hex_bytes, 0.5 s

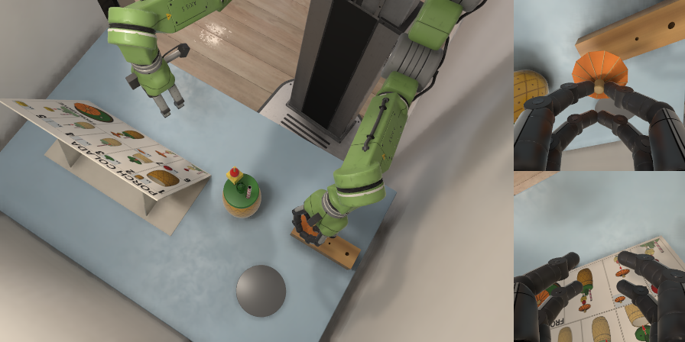R -203 841 434, 0 100 0, 60 0 -80, 40, tips 18 -28 147, 18 28 147, -18 28 147, -18 -28 147. L 132 903 141, -22 96 -16, 57 0 -82, 7, tips 18 11 146, 18 -12 146, -18 -8 145, -18 4 144. Base. Camera 1040, 2 96 29, 100 -2 0

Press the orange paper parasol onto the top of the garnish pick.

800800800800800800AD78008008008008008008008008008008008004E255454A8407FE901FFF800800800800800800800800800800800800800800800
